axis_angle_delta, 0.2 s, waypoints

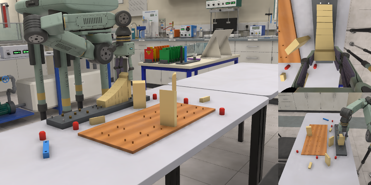R 464 -72 881, -1 1 -100, -100 1 1, 53. Base. Camera 1316 -994 1081, -63 75 -22, 77 64 -4

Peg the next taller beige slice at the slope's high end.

position: 0.0 -0.1 -0.1; rotation: -0.27 -0.94 0.19 0.2; gripper: 4.0
base: 0.0 0.0 0.0
